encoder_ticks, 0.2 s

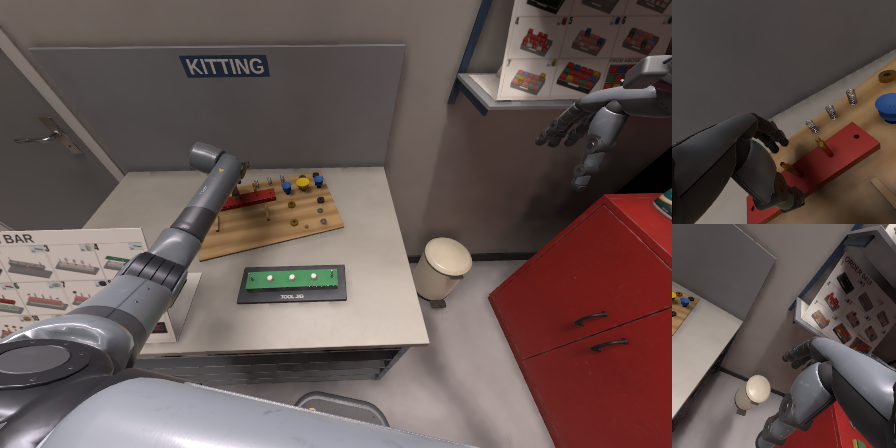R joints 53 105 -31 130 88 -70 50, 521 -295 1266, 0 0 -100, 100 0 0, 96, tips 17 -13 122, 29 106 123, 6 107 125, -18 107 121. L joints 33 34 -8 61 18 -60 31, 699 471 929, 0 -1 -100, -89 -46 0, 64, tips 16 -6 124, 27 -87 125, 6 -87 124, -13 -40 66. Torso joints 749. Base. Head 10 50. Camera 126 13 1499, 63 11 -77, 17 -98 0
2650,3240,1691,3523,3051,1254,2612,96,17,-13,122,29,106,123,6,107,125,-18,107,121,2425,2435,1952,2738,2253,1362,2404,64,16,-6,124,27,-87,125,6,-87,124,-13,-40,66,749,0,0,2048,2161,2617

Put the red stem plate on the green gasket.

2650,3239,1690,3523,3051,1253,2612,96,17,-13,122,29,106,124,6,107,125,-18,107,121,2424,2433,1950,2733,2251,1368,2405,64,16,-6,124,27,-87,125,6,-88,124,-13,-40,66,749,0,0,2048,2161,2617
